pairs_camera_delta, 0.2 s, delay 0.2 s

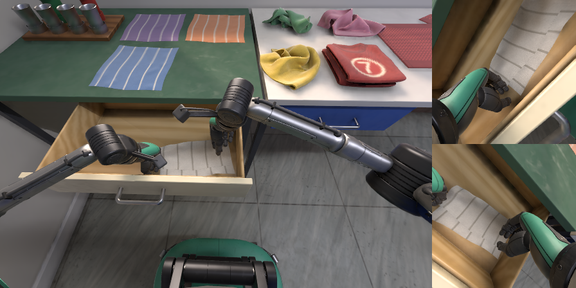R 4 12 504, 0 78 62, -16 -62 77, 15, tips 15 32 124, 21 62 125, 4 62 125, -13 62 122, -28 64 110. L -203 88 532, -15 75 65, -25 60 -76, 14, tips 15 -32 125, 21 -62 126, 4 -62 125, -13 -62 121, -28 -64 109. Base. Camera 1151, -1 -52 -85

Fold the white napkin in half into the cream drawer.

R: position x=+0 y=-2 z=+3 rotation rx=+1.5 ry=-0.3 rz=-0.4 grip=+2 thumb thumb_x=+0 thumb_y=-1 thumb_z=+0 index index_x=+0 index_y=+0 index_z=+0 middle middle_x=+0 middle_y=+1 middle_z=+0 ring ring_x=+0 ring_y=+1 ring_z=+0 little little_x=+0 little_y=+0 little_z=+0 | L: position x=+1 y=-4 z=-3 rotation rx=-0.1 ry=+0.0 rz=+0.0 grip=+2 thumb thumb_x=+0 thumb_y=+2 thumb_z=+0 index index_x=+0 index_y=-2 index_z=+0 middle middle_x=+0 middle_y=-1 middle_z=+1 ring ring_x=+0 ring_y=-1 ring_z=+0 little little_x=+0 little_y=-1 little_z=+0 | base forward=+0 left=+0 turn_left=+0.0
